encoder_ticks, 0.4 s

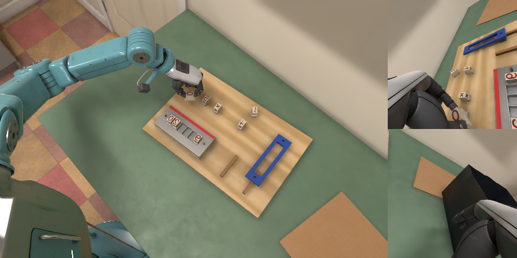R joints 26 3 -32 117 -7 -100 30, 465 -82 917, 0 0 -100, 100 0 0, 96, tips 15 -12 123, 21 106 124, 4 106 125. L joints -12 48 29 111 55 -71 -3, 397 488 911, 0 -1 -100, -100 1 0, 8, tips 16 -31 124, 16 -63 125, 7 -45 63. Torso joints 330. Base. Camera 413 34 1655, -1 41 -91, 100 -4 -3
2339,2081,1683,3374,1968,910,2392,96,15,-12,123,21,106,124,4,106,125,1915,2589,2380,3317,2678,1246,2016,8,16,-31,124,16,-63,125,7,-45,63,330,0,0,2048

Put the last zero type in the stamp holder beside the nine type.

2340,2081,1683,3374,1968,910,2392,96,15,-12,123,21,106,124,4,106,125,1967,2547,2300,3433,2466,1143,2308,0,17,-45,120,18,-49,121,7,-45,62,330,0,0,2048
